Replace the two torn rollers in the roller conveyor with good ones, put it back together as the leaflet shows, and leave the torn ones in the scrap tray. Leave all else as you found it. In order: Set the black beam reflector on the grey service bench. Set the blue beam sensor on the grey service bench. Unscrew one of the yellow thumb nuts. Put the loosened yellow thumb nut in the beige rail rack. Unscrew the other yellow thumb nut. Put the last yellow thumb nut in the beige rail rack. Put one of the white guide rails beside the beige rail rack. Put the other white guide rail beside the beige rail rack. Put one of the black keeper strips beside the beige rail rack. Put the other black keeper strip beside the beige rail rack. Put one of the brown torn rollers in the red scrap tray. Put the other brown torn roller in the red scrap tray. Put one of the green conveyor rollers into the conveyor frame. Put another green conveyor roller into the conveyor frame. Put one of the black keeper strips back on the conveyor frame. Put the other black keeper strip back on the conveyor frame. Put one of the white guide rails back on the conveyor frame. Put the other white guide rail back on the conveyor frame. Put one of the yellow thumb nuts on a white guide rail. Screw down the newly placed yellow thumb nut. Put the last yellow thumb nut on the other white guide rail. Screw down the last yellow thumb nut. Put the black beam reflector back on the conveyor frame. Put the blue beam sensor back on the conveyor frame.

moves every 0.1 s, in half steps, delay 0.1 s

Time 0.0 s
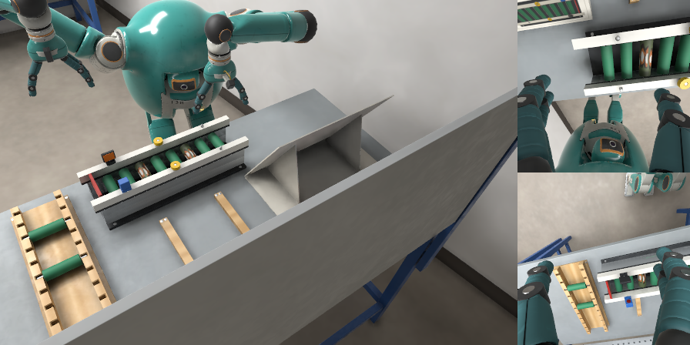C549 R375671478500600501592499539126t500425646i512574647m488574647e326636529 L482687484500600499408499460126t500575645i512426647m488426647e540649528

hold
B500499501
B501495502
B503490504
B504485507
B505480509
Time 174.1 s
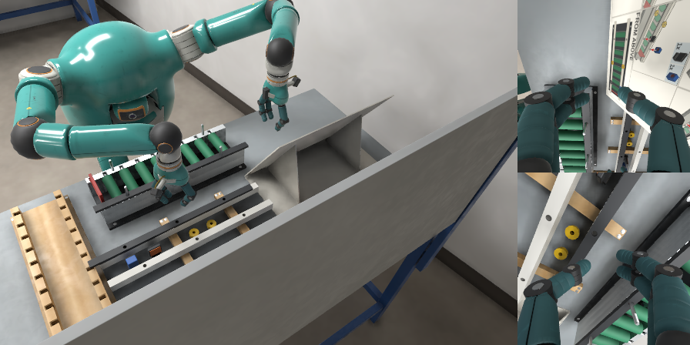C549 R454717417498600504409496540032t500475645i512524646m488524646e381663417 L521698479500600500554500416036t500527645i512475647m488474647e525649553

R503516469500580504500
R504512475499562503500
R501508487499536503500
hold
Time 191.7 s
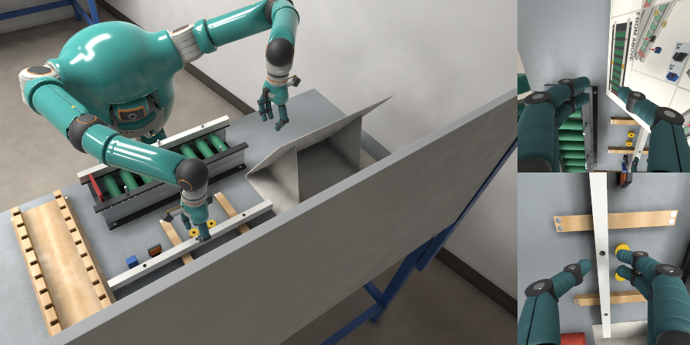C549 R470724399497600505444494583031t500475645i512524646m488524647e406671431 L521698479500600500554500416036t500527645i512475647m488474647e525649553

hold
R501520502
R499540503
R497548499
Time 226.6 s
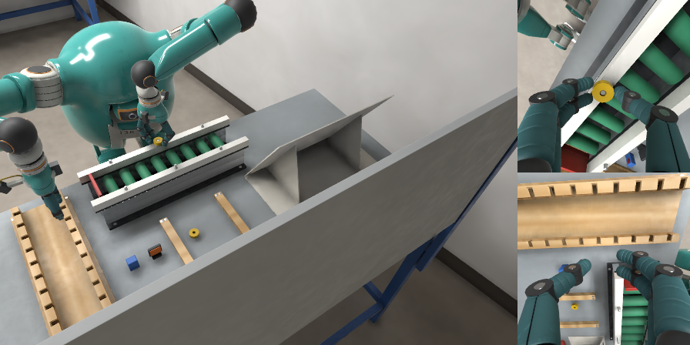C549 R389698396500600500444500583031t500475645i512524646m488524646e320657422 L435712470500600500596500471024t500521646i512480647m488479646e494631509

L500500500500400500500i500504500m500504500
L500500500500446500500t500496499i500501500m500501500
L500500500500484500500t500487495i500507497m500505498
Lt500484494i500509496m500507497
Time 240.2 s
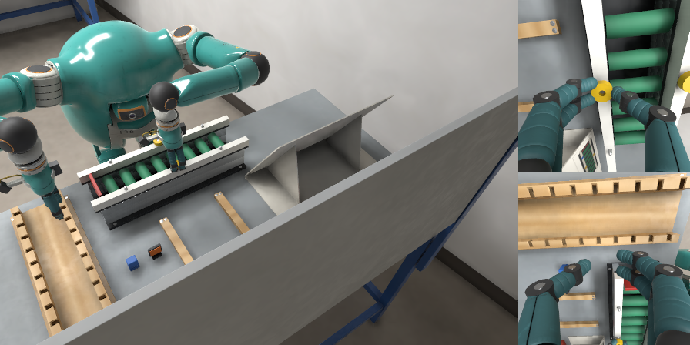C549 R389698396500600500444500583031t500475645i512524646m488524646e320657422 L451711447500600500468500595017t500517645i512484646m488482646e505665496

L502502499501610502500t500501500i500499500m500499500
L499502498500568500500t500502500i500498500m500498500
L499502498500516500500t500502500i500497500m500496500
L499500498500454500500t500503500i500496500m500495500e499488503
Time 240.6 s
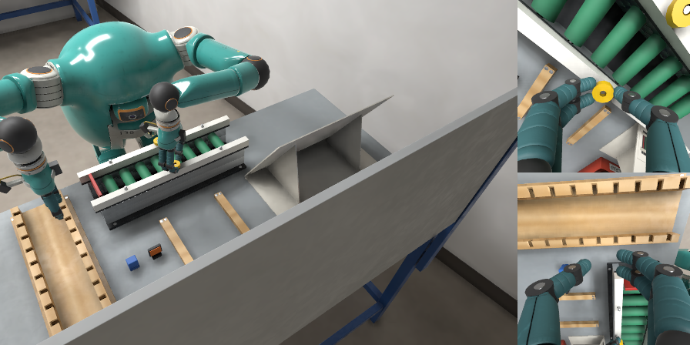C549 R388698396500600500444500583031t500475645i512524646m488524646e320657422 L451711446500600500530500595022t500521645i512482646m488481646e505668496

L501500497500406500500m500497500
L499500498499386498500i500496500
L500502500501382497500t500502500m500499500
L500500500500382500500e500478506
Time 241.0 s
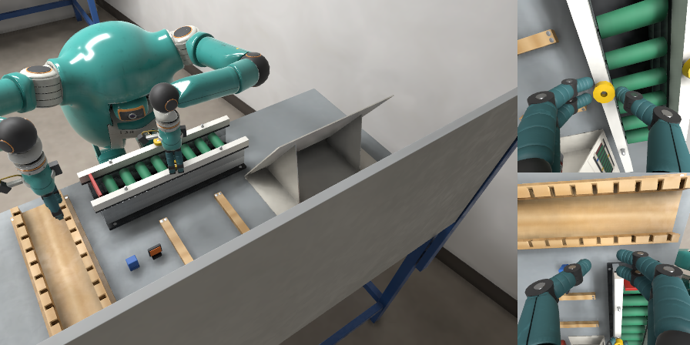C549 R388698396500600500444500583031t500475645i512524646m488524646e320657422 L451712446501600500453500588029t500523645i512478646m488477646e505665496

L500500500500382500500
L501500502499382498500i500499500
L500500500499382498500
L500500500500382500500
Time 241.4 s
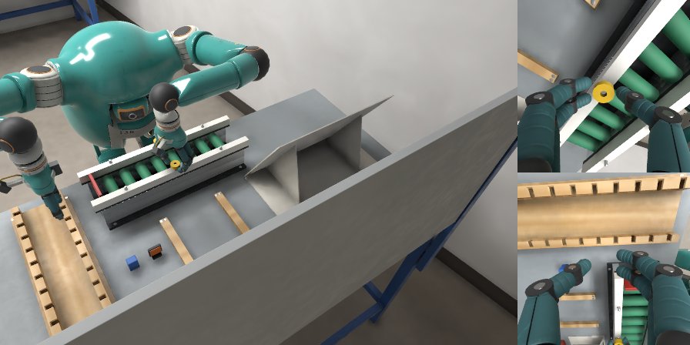C549 R389698396500600500444500583031t500475645i512524646m488524646e320657422 L451712446500600500404500529031t500525645i512477646m488477646e505661497

L500500500500380500500e498480507
L500500500499382498500
L500500500499382498500
L500500500500382500500e496478508
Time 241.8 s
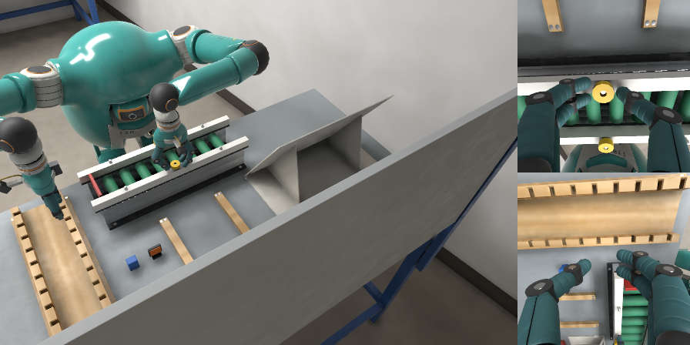C549 R389698396500600500444500583031t500475645i512524646m488524646e320657422 L451712446500600500418500443031t500525645i512476646m488477646e504657498

L500500500500382500500
L500500500502382499500
L500500500502382499500e492474507
L500502500499382498500
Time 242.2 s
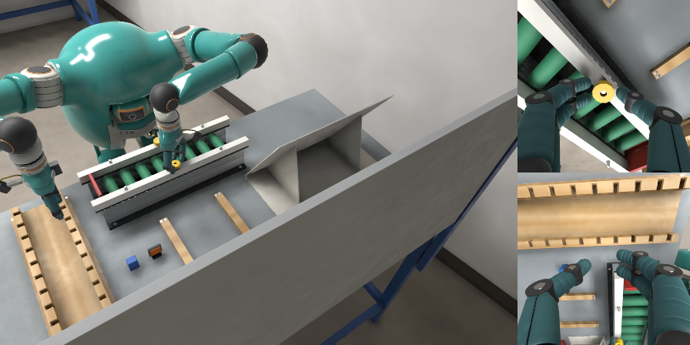C549 R388698396500600500444500583031t500475645i512524646m488524646e320657422 L451712446500600500493500400031t500525645i512476646m488477646e503653500

L500500500499382498500
L500500500500382500500
L502500499500382500500t500496500i500504500m500503500
L500500500502380499500i500505500m500504500e486470507
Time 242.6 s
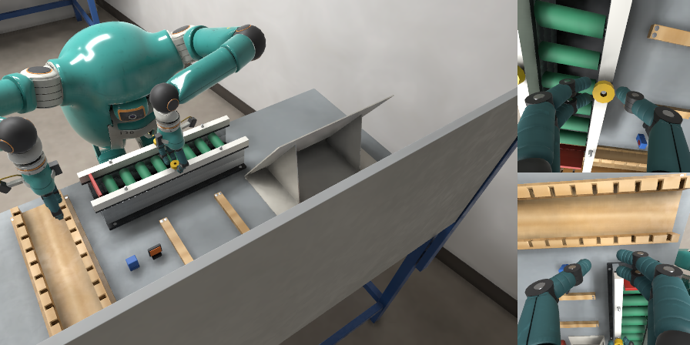C549 R388698396500600500444500583031t500475645i512524646m488524646e320657422 L451712446500600500574500432031t500524645i512476646m488477646e501648501

L500500500502380499500t500496500
L500500500499382498500t500498500i500505500m500504500
L501500502499390498500t500501500i500505500m500504500
L500500500500432500500m500504500
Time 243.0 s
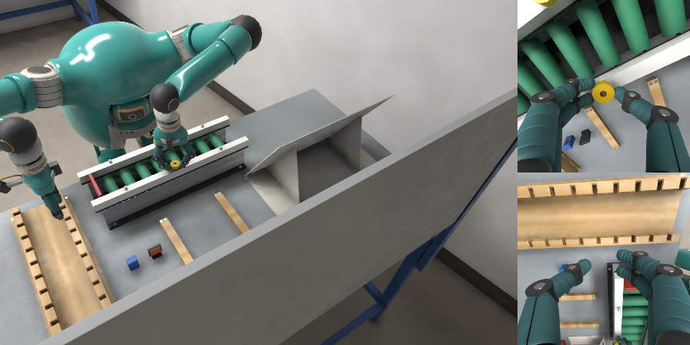C549 R388698396500600500444500583031t500475645i512524646m488524646e320657422 L451712446500600500599500515023t500521645i512482647m488481646e498642503

L500500500500476500500t500495499i500502499m500502500
Lt500486495i500507497m500506497
Lt500483494i500509496m500509496
L500500500500508500500i500510496
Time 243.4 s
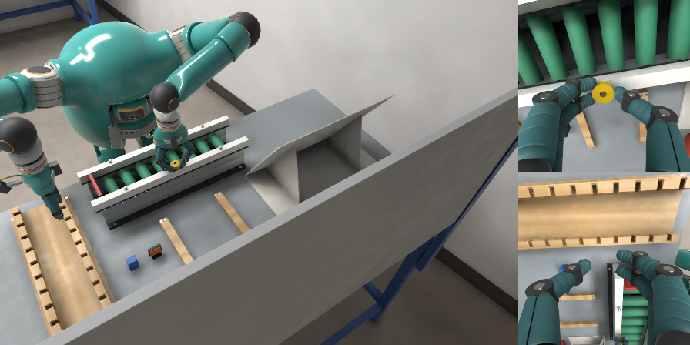C549 R389698396500600500444500583031t500475645i512524646m488524646e320657422 L451712446500600500594500535019t500520645i512483646m488483646e497640503

L499500498500550500500t500485494i500512496m500510497
L497500499501594502500t500484494m500511497
L498498501501614502500t500483493i500513495m500511496e512522493
L498500501500618500500t500481492i500515494m500512495
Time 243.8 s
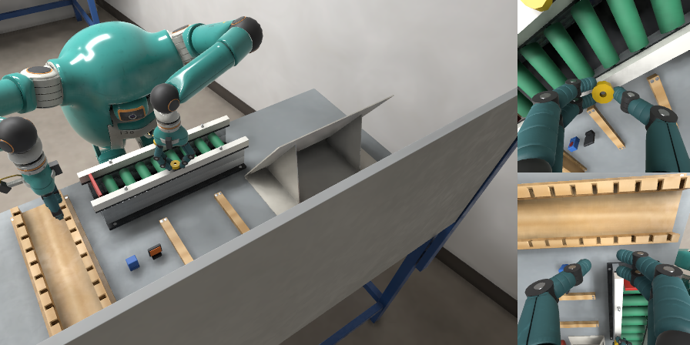C549 R389698396500600500444500583031t500475645i512524646m488524646e320657422 L451712446500600500599500488018t500519645i512483646m488485646e499643503

L498500501500620500500t500480491i500516494m500513495
L498500501501620502500
L500498500501618502500
L501498502499618503500e507518495
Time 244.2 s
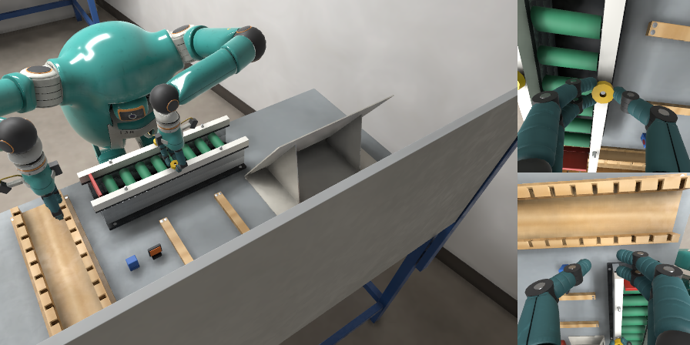C549 R389698396500600500444500583031t500475645i512524646m488524646e320657422 L451712446500600500552500415018t500519645i512483646m488485646e501648501

L499500503498618501500
L501500502500618500500
L501498502501620502500
L501500502501618502500
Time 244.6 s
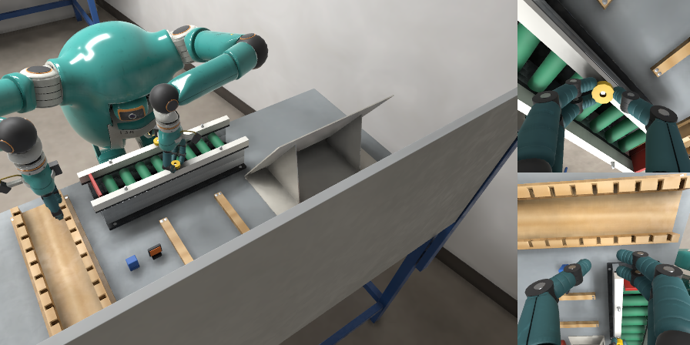C549 R388698396500600500444500583031t500475645i512524646m488524646e320657422 L451712446500600500455500411018t500519645i512483646m488485646e504655499

L501500502500618500500e505518496
L501498502500618500500
L502498499501618502500
L502498499499618503500e503514497
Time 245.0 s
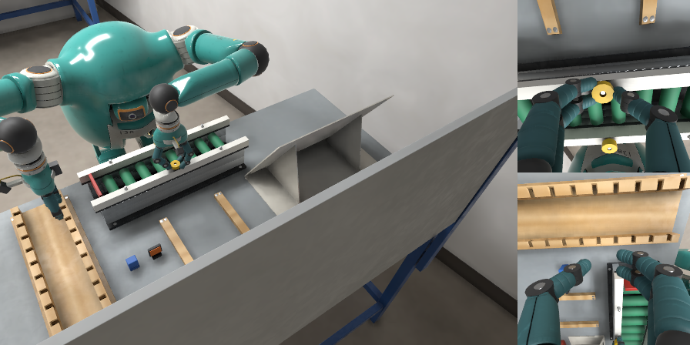C549 R388698396500600500444500583031t500475645i512524646m488524646e320657422 L451712446500600500405500468018t500519645i512483646m488485646e504658498

L502500499499620503500
L502498499498620501500
L502498499500618500500
L501498497500618500500
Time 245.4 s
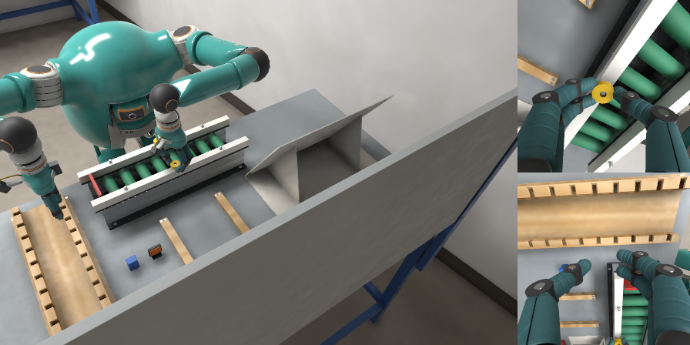C549 R388698396500600500444500583031t500475645i512524646m488524646e320657422 L451712446500600500416500554018t500519645i512483646m488485646e505662497

L499498498501618502500e500514496
L499498498499618503500t500485494i500512496m500509497
L499498498499618503500t500495498i500504499m500503499
L499498498500610500500t500501500i500499500m500499500
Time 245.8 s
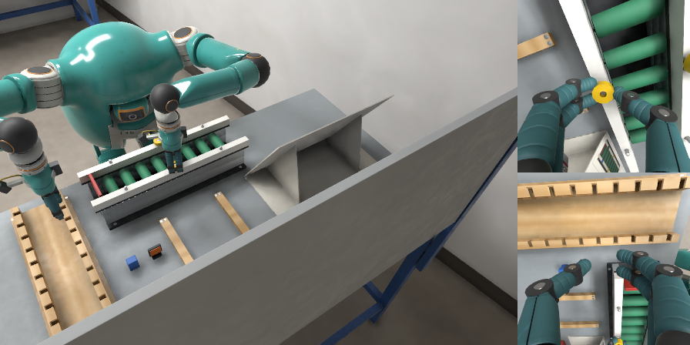C549 R389698396500600500444500583031t500475645i512524646m488524646e320657422 L451712446500600500490500599018t500519645i512483646m488485646e505666496

L499500498500570500500t500502500i500498500m500498500e497500497
L497500499500516500500t500502500i500497500m500496500
L500500500500454500500t500503500i500496500m500496500
L500500500500406500500
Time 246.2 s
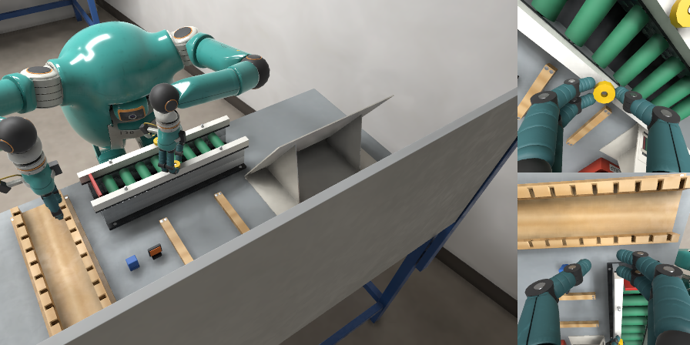C549 R388698396500600500444500583031t500475645i512524646m488524646e320657422 L451712446500600500524500597024t500523645i512481646m488482646e505667496

L500500500500386500500
L500500500502382499500i500498500m500497500
L500500500502382499500i500498500
L500500500499382498500m500497501e500480506
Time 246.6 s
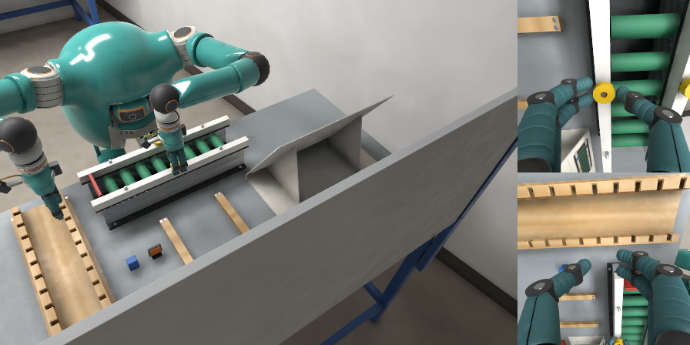C549 R388698396500600500444500583031t500475645i512524646m488524646e320657422 L451712446500600500434499575030t500524645i512477647m488478646e505664496

L501500502499382498500
L500500500499382498500t500501500
L500502500500382500500e498482505
L500498500500382500500
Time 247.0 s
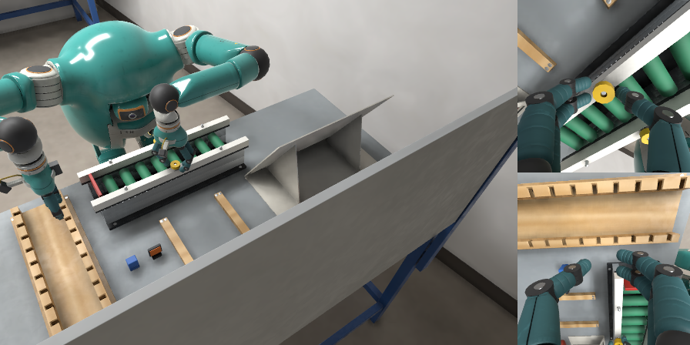C549 R389698396500600500444500583031t500475645i512524646m488524646e320657422 L451712446500600500400500507031t500525645i512477647m488476647e505661497

L500498500500380500500
L500500500500380500500e496478506
L500500500501382497500
L500500500501382497500
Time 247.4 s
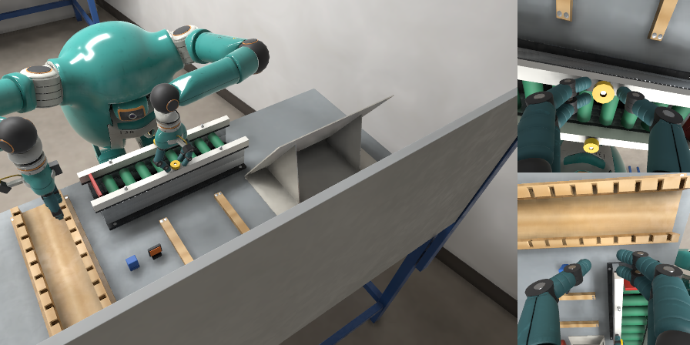C549 R389698396500600500444500583031t500475645i512524646m488524646e320657422 L451712446500600500433500426032t500525645i512477647m488476647e504657499

L500500500500382500500e495476508
L502500499500382500500
L500500500499382498500
L500498500499382498500
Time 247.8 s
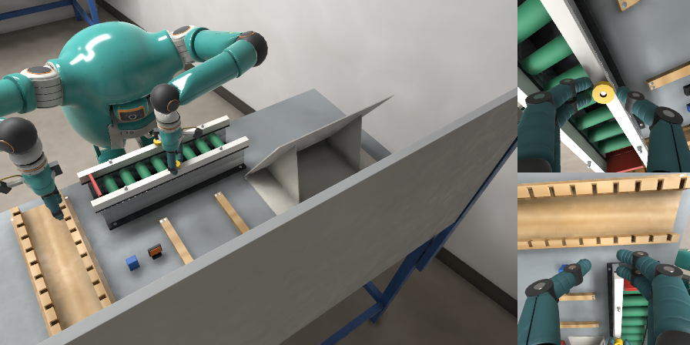C549 R388698396500600500444500583031t500475645i512524646m488524646e320657422 L451712446500600500516500401032t500525645i512477647m488476647e503652500

L498500501500382500500
L500500500502382499500t500496500i500504500m500505500e488472507
L500500500502382499500i500505500
L500500500499382498500t500496500i500505500m500506500
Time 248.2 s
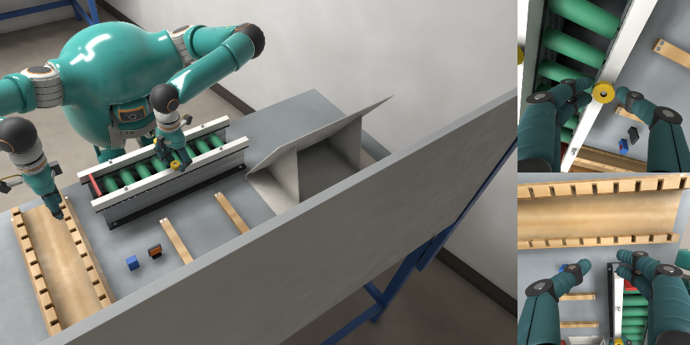C549 R389698396500600500444500583031t500475645i512524646m488524646e320657422 L451712446500600500587500451028t500523645i512478647m488478647e501647501

L501500502499382498500t500496500i500505500m500505500
L500500500500390500500t500500501i500501500m500501500
L500500500500430500500t500494498i500504499m500504498
Lt500487495i500509497m500510496
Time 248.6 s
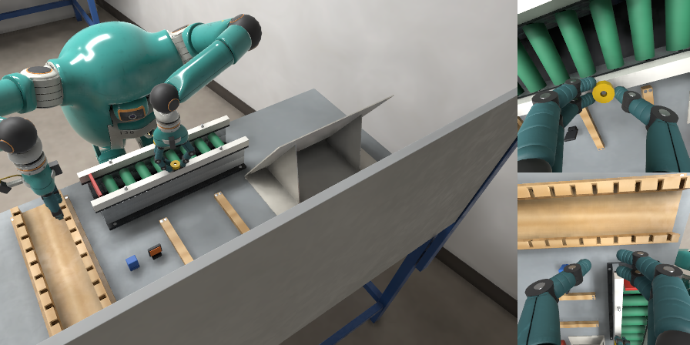C549 R388698396500600500444500583031t500475645i512524646m488524646e320657422 L451712446500600500595500530022t500521646i512482647m488482647e498641503

Lt500483493i500512495m500513495
Lt500488495i500509496m500509496
L500498500500508500500t500486494i500511496m500511496
L500498500500550500500e504506499
